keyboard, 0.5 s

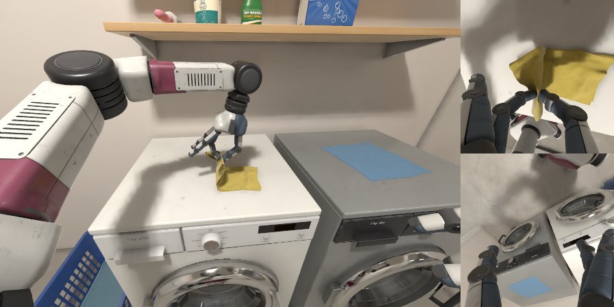R 283 160 67, 6 99 16, -95 0 32, 126, tips 0 -76 145, 23 102 130, 0 74 146, -23 102 130. L -28 266 470, -26 96 -2, 96 27 3, 1, tips 0 11 144, 23 -89 140, 0 -7 145, -23 -89 140. Camera 1211, 0 48 88, 100 0 0

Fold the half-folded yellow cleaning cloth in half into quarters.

L> d29 f8 j6 x1
